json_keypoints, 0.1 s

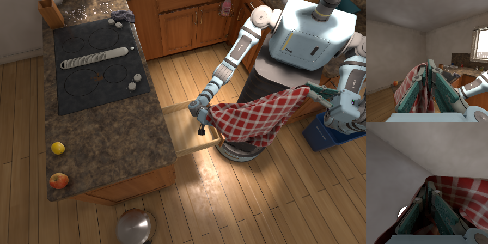R 586 -149 1291, 45 72 53, -44 70 -57, 2. L 439 17 1470, 7 -99 14, -100 -7 -1, 3. Camera 923 -159 1970, -39 -20 -90, -45 89 0
{"right": {"points": [532.4, -235.1, 1227.2, 590.9, -156.6, 1297.6, 581.1, -141.2, 1285.0]}, "left": {"points": [431.0, 135.8, 1452.7, 427.5, 16.5, 1469.6, 450.9, 18.1, 1469.7]}}

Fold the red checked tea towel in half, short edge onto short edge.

{"right": {"points": [532.3, -234.8, 1227.5, 590.3, -155.6, 1297.2, 581.5, -141.7, 1285.9]}, "left": {"points": [431.1, 135.9, 1452.7, 429.1, 16.7, 1469.7, 449.1, 18.0, 1469.8]}}
